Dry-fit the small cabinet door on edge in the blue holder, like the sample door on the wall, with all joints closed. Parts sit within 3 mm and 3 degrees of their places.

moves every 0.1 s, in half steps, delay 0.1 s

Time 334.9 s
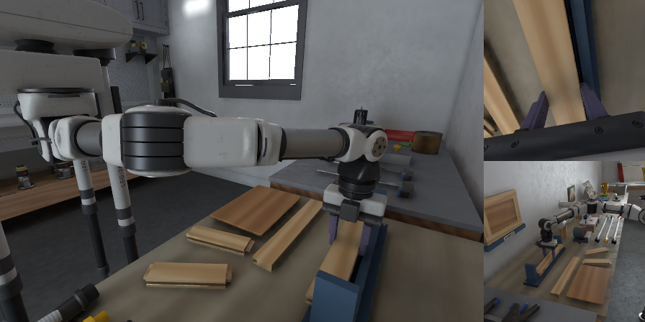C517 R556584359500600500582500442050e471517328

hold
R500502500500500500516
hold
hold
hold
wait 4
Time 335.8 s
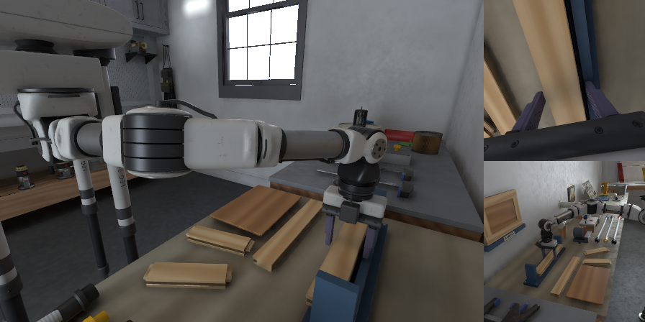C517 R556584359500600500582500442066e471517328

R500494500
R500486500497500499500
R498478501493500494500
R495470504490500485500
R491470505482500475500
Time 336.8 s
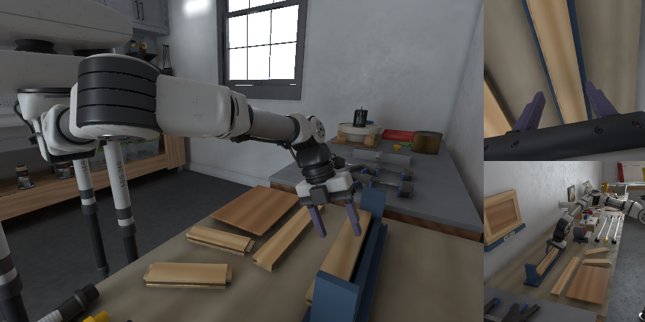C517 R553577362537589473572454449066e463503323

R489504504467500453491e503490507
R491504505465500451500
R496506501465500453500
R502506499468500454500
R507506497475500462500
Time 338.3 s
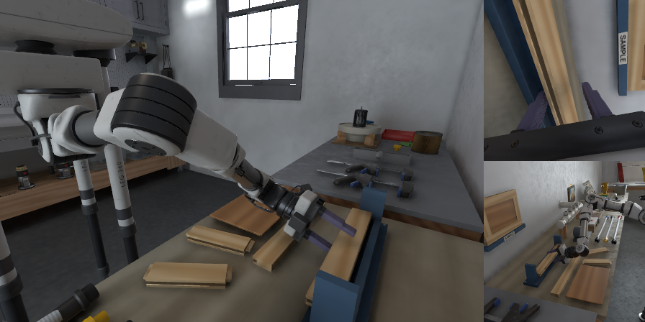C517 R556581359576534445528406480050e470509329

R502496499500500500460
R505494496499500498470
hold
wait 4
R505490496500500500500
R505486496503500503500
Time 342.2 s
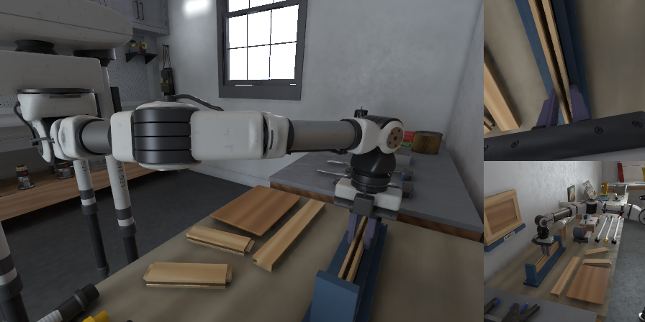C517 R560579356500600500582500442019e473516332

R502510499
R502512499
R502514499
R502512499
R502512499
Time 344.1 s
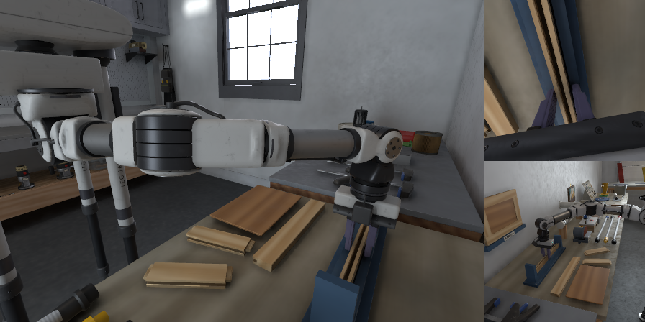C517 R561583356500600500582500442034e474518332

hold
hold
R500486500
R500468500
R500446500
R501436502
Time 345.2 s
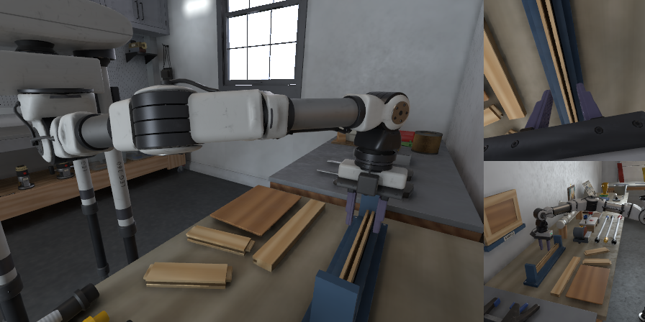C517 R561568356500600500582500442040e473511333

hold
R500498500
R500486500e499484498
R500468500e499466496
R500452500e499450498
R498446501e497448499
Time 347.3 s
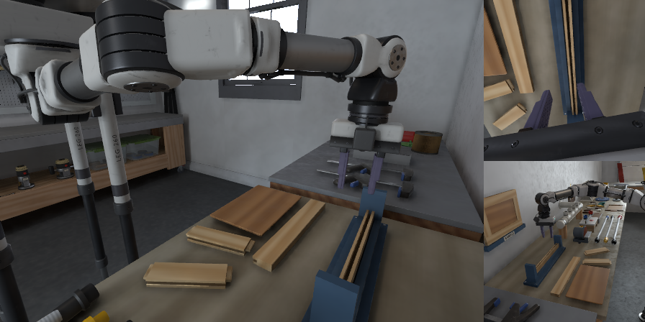C517 R552547355498600500590502457049e469488327

R420512492504444509500
R423510493505444509500
R424510497506444511500
R425510498506444511500
R425510498506444511500
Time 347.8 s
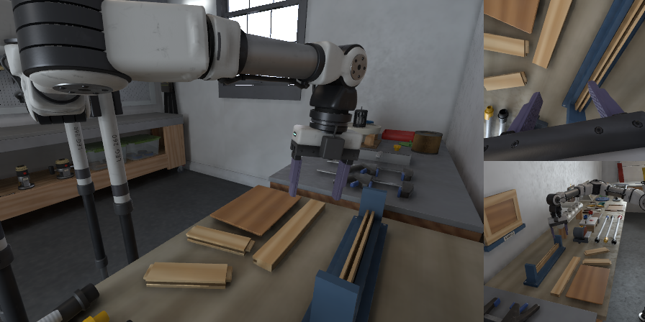C517 R532550354490599500599510506075e457489315

R426512496508444510500
R426514496511444511500
R424516497511444511500
R423514499510444509500
R424516497512446508500
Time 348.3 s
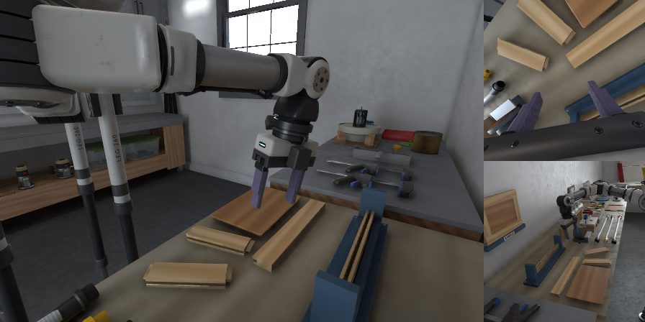C517 R512554353482598501582515555075e446492307

R425518494512446510500
R427518493514446510500
R426520496514446510500
R421524495514446510500
R418530497517446511500
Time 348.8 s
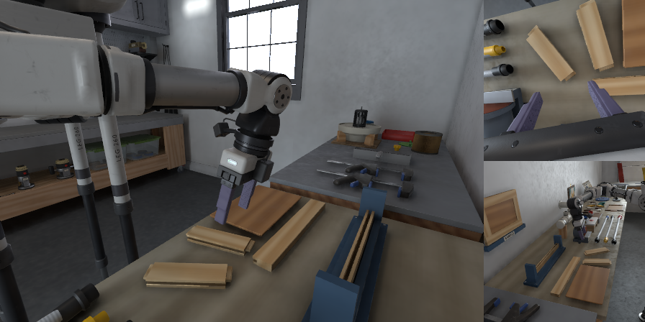C517 R492559352474597501545511589075e435497300

R416534498516450509500
R419536496514456508500
R437532496511466507500
R457524499508478505500
R478512500
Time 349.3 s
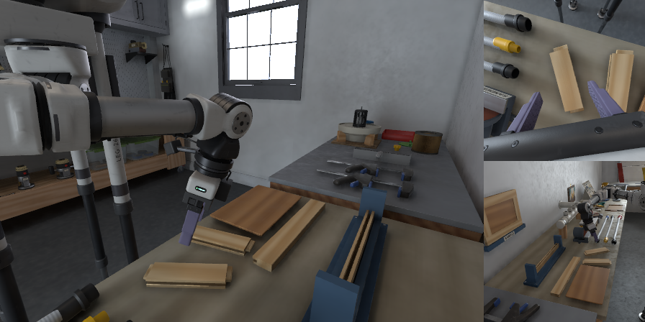C517 R473567351467594501507501600075e421504296

hold
R500500500500500500500
hold
R502502499
R506516500
R513534500
R519558499
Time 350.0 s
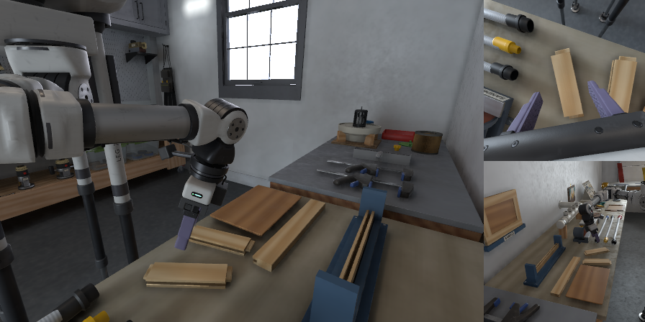C517 R471569351467594502505500600075e420505295

R522576496
R518578496
R510568498500498500500
R502554499
R494544500
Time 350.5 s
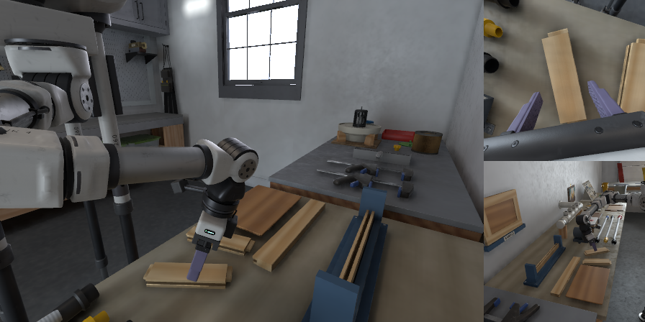C517 R476587351466594502504500600075e424514297

R493530498
R496520500500500500460
R500508500500500500460
R500502500500500500460
R500500500499500498460
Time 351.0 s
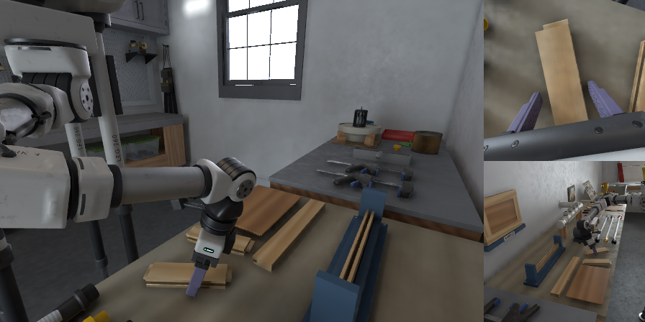C517 R475594351466594502504500600071e424518297

R500500500500500500460
R500500500500500500490
R500500500500500500490
R500500500500500500490
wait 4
R500490500
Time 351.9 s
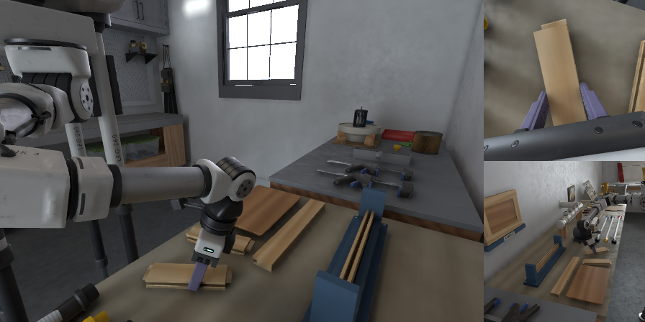C517 R475594351466594501504500600049e424517297

R503476501
R508454504499502498500
R516436509500504494500e502478499
R537424518499506485500
R558420529498508477500
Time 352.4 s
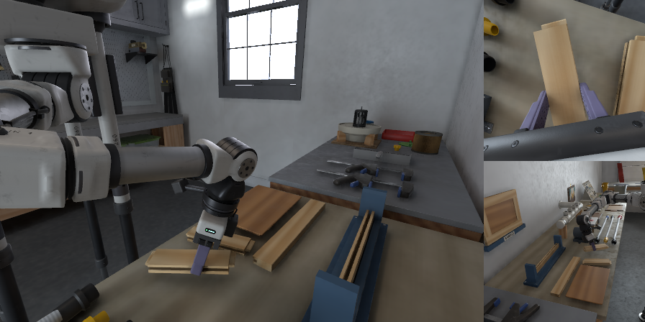C517 R477584352469595502506500600049e424514297

R579426541496512467500
R593432548495516457500
R600438550494518449500
R604442549492520445500
R605446546488520447500e550482520
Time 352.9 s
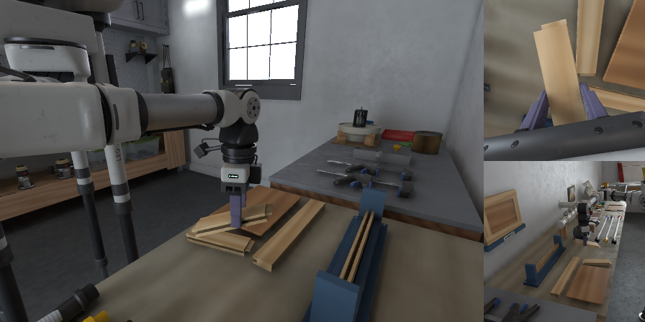C517 R500565363505600498519501598049e433506299

R607450545486520445500
R608456543484518446500
R608460543481518445500
R612462541480520446500
R614464541478520448500e587490568
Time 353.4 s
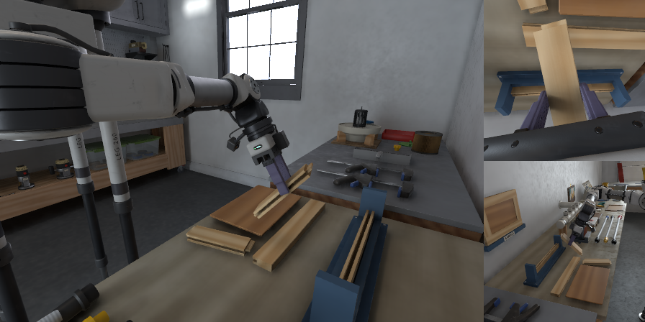C517 R528553375548585480536501593049e449500308

R617470537477520449500
R620476534477518451500
R623480531476516453500
R621490527476516460500e575496602
R615498521479514467500e563474605
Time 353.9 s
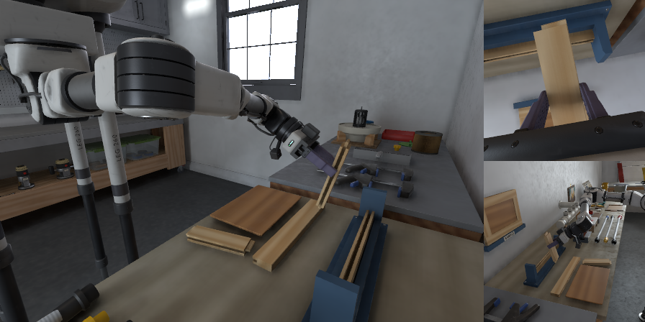C517 R559547384573553456552500586049e472498329

R603502513482510475500e549474595
R581508506487506483500e534494573
R563514502495504491500e522502552
R542520499e514498537
R527518498497500499500e510500526
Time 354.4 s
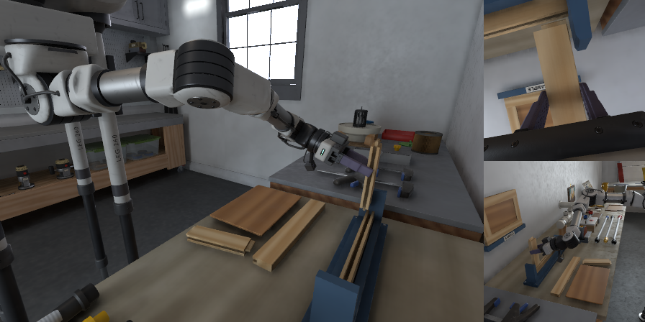C517 R581548387576535446558500581049e484495351

R513516500
R506512500
hold
hold
hold
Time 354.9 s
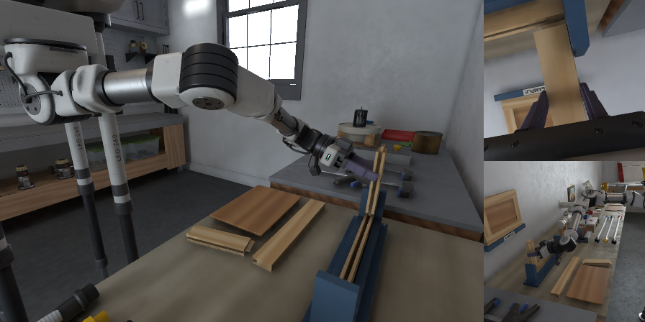C517 R584551387576534445558501582049e485496355

R500504500
R501508502
R501512502
R501510502
R501510502
R501514502
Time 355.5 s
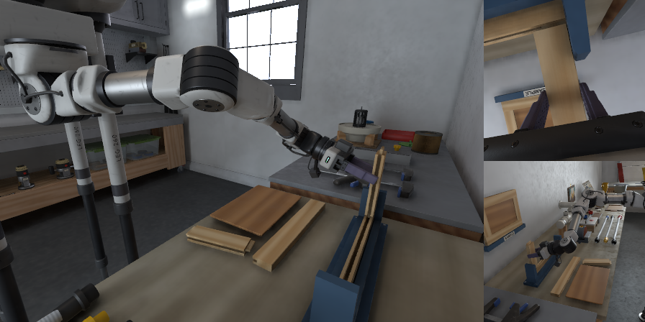C517 R583553387576534445558501582049e486497355

R501512502501500497500
R498512501
R498508501502498499500
hold
R502502499501500502500
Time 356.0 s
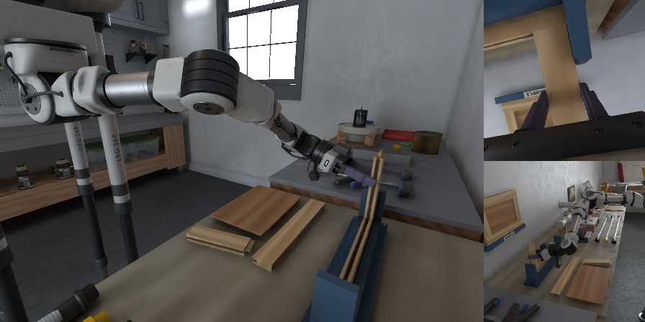C517 R583555387577533446558500582049e486498355

hold
hold
R500502500502500499500
hold
hold
R503502501500500500521
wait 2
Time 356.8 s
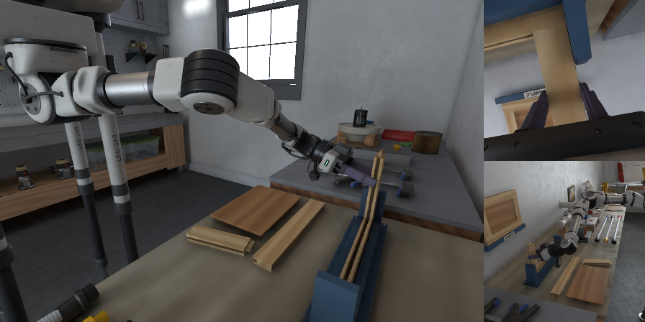C517 R583555387577533445558500582049e486498356

hold
R500500500502500499500
hold
hold
hold
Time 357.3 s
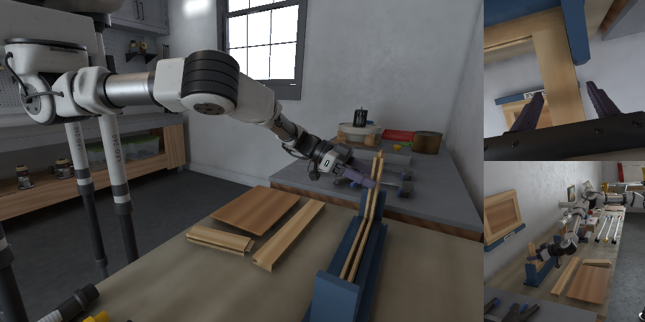C517 R583555387577534446558500582070e486498355

R495496504
R485490510
R473484519
R462482525
R458482531
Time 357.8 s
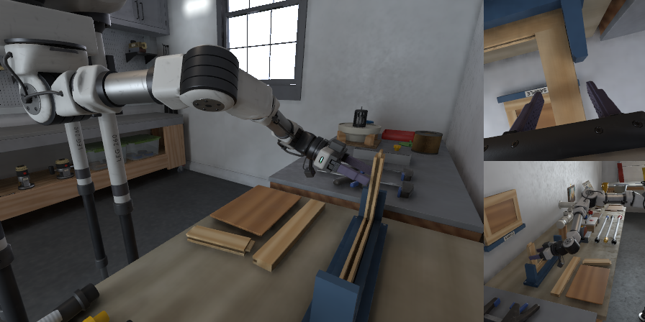C517 R579553390577534446558499582070e486497355

R460482530
R468486523499500503500
R478490515
R489496506
hold
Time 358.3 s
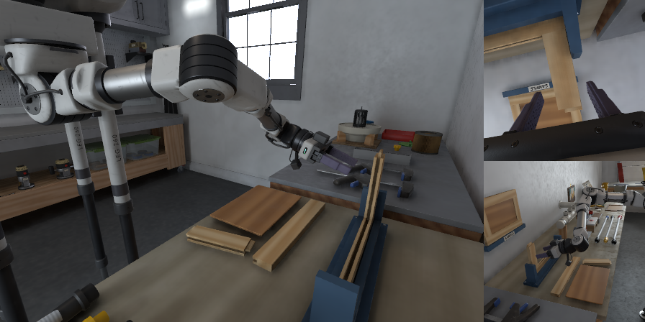C517 R571549396577534446557500582070e485493355

R500500500
hold
B499500499
B493498493
B482496480
B468493465
B455491452
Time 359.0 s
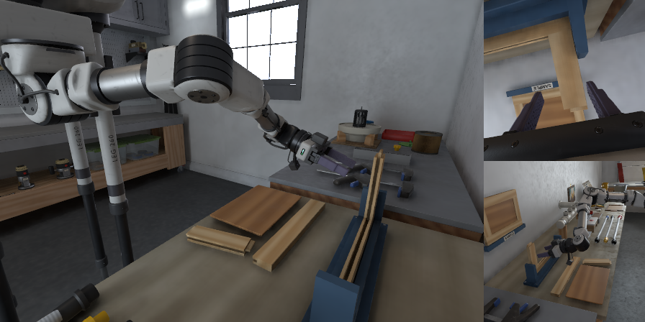C517 R568550392575535444560501580070e481493354

B445490443
B440489436
B437489433
B438489433
B441490437
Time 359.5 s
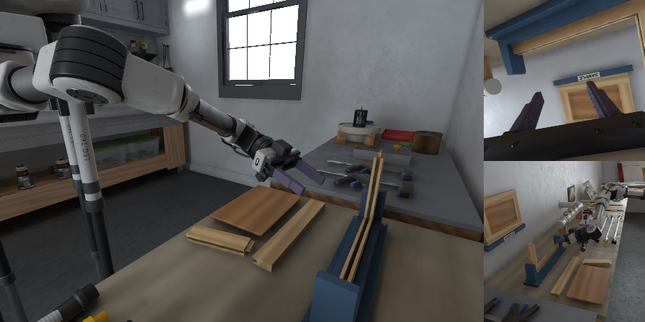C517 R532549361562534430575500566070e439493342

B449490445
B458492455
B471494468
B484497482
hold
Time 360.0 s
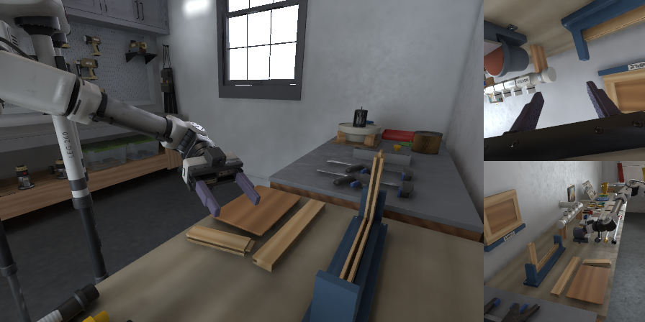C517 R495549341548534419586500551070e401493339

hold
hold
hold
hold
hold
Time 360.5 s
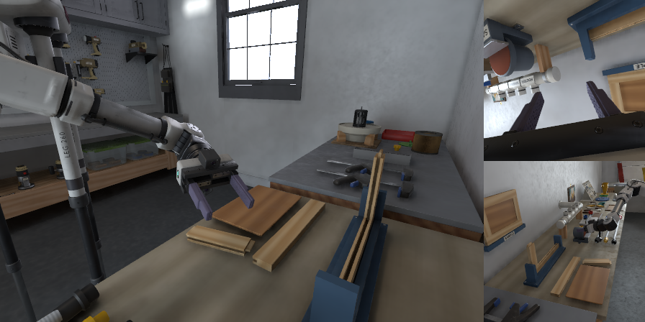C517 R494549340547534419586500550070e400493339

hold
R490504514504496505506
R478510534508490510505
R464520563515482516500
R451530587520474525500
